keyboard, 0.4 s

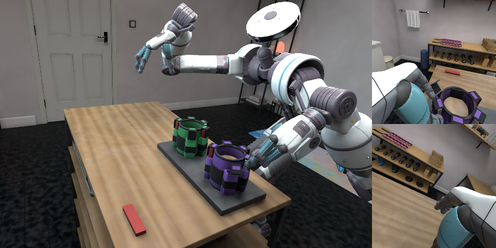R -110 204 1058, 0 100 0, -94 0 -33, 119, tips 21 -13 152, 30 130 154, 6 130 155. L 224 328 582, -50 82 28, 48 0 88, 23, tips 21 -28 153, 22 -89 155, 8 -54 93. Camera 463, 4 39 92, 100 -10 0

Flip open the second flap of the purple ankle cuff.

L> x7 thumb 0 -5 0 index 0 5 0
